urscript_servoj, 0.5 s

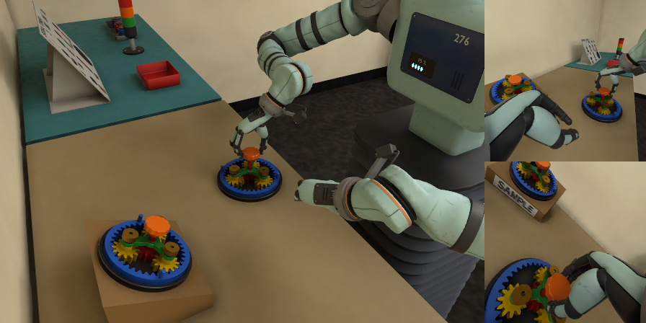R joints 41 52 -52 128 65 -119 124, 416 -186 87, 0 0 -100, 96 -26 0, 36, tips 12 13 104, 18 62 105, 3 61 105. L joints 44 56 -45 109 111 -55 37, 420 78 159, -40 -56 -73, -81 58 0, 3, tips 12 -28 104, 13 -51 106, 5 -37 62. Torso joints 333. Base. Camera 765 490 620, -35 -72 -60, -90 44 0
servoj([0.7081, 0.9018, -0.9089, 2.2363, 1.1334, -2.0726, 2.1725]) # right
rq_move(140) # right
set_thumb([0.012, 0.013, 0.104]) # right
set_index([0.018, 0.062, 0.105]) # right
set_middle([0.003, 0.061, 0.105]) # right
servoj([0.7741, 0.9737, -0.7853, 1.8989, 1.9329, -0.9575, 0.6481]) # left
rq_move(246) # left
set_thumb([0.012, -0.028, 0.104]) # left
set_index([0.013, -0.051, 0.106]) # left
set_middle([0.005, -0.037, 0.062]) # left
set_torso([0.333])
set_base([0.000, 0.000, 0.0000])

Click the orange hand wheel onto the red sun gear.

servoj([0.7015, 0.9011, -0.9104, 2.2293, 1.1196, -2.0582, 2.1613]) # right
rq_move(187) # right
set_thumb([0.013, 0.027, 0.102]) # right
set_index([0.017, 0.053, 0.103]) # right
set_middle([0.003, 0.057, 0.104]) # right
servoj([0.7760, 0.9708, -0.7860, 1.8936, 1.9351, -0.9594, 0.6462]) # left
rq_move(244) # left
set_index([0.013, -0.051, 0.105]) # left
set_middle([0.006, -0.037, 0.062]) # left
set_base([0.000, 0.000, 0.0001])
